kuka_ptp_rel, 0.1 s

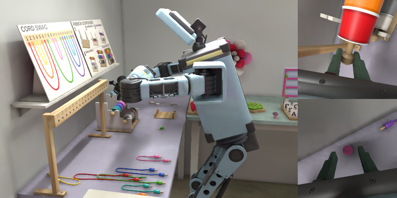R joints 94 37 -87 67 -129 58 58, 705 -326 61, 54 -15 -83, -27 -96 0, 46. L joints 108 28 -88 125 -134 92 7, 486 56 219, 67 -7 -74, -74 -5 -67, 24. Torso joints 458. Base. Camera 42 1550 685, 19 -94 -29, -98 -19 -2

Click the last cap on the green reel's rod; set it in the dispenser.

R: PTP_REL {A1 -0.91, A2 -1.39, A3 -0.01, A4 -2.61, A5 -0.21, A6 -1.43, A7 -0.55}
L: PTP_REL {A1 -0.01, A2 0.02, A3 0.00, A4 -0.06, A5 0.00, A6 -0.06, A7 -0.05}
L: GRIP(0.0)
